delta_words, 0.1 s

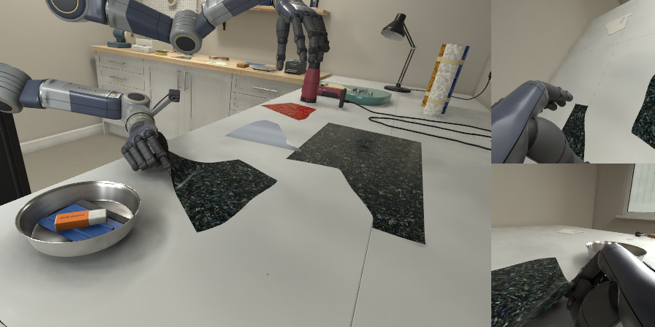R -126 270 529, 62 64 -45, -11 -50 -86, 0, tips 21 44 80, 17 48 125, 6 44 75, -10 40 66, -22 39 60. L 102 51 647, 8 97 -25, -30 26 92, 96, tips 15 12 123, 21 -106 124, 4 -106 125, -13 -107 122, -28 -104 102. Camera 282, 4 41 91, 100 -9 0

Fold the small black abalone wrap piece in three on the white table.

R near 1 tipaway 0t500500499i499500500m500500500r500500500l500500501 L right 0
